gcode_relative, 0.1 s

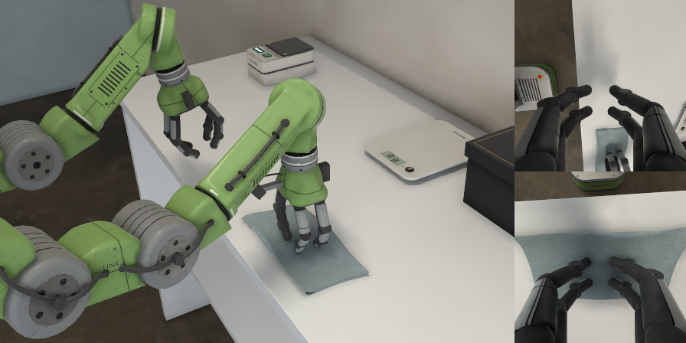R 603 -13 919, -1 0 -100, 3 100 0, 24, tips 18 -20 147, 18 20 146, -18 20 146, -18 -20 146. L 535 268 996, 21 0 -98, 98 0 21, 25, tips 19 20 147, 18 -20 146, -18 -20 147, -18 20 147. Camera 187 -792 1599, 34 78 -52, 89 -44 -7

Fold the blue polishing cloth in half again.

T1 G91 G1 X0.5 Y-0.5 Z-1.7 A0.0 B0.0 C0.0 S24.0
T2 G91 G1 X0.0 Y0.0 Z0.0 A0.0 B0.0 C0.0 S24.7
